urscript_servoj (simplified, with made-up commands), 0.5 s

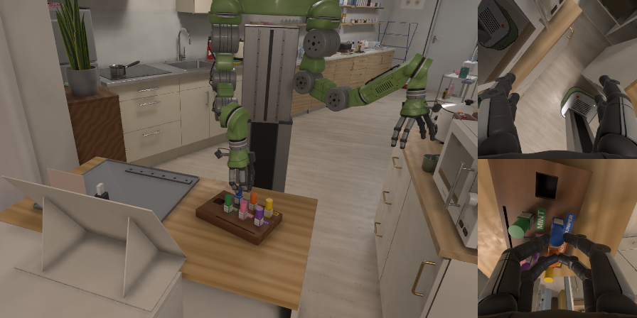R joints -10 -2 49 62 141 131 -16, 532 -83 100, 6 16 -99, -94 34 0, 17, tips 18 -17 147, 18 16 147, -18 6 144, -18 -5 144. L joints 45 -14 80 64 70 -160 142, 391 510 253, 15 15 -98, 46 -89 -6, 126, tips 18 74 147, 18 -74 147, -18 -74 147, -18 74 147. Torso joints 811. Base. Camera 1491 -75 672, -90 -3 -43, -5 100 4
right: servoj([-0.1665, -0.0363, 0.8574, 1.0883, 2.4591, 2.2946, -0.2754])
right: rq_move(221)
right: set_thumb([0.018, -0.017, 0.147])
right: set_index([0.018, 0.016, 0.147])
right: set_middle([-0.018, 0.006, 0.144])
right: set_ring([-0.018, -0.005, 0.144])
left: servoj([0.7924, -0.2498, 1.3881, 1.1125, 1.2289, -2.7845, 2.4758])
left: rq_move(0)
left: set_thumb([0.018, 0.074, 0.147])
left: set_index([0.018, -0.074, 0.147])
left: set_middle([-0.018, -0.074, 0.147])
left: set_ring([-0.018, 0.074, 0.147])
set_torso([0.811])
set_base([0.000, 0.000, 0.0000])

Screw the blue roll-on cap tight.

right: servoj([-0.2228, -0.0139, 0.7069, 1.2765, 2.3100, 2.2493, 0.8762])
right: rq_move(250)
right: set_thumb([0.018, -0.004, 0.142])
right: set_index([0.018, -0.004, 0.139])
right: set_middle([-0.018, -0.004, 0.139])
right: set_ring([-0.018, 0.005, 0.138])
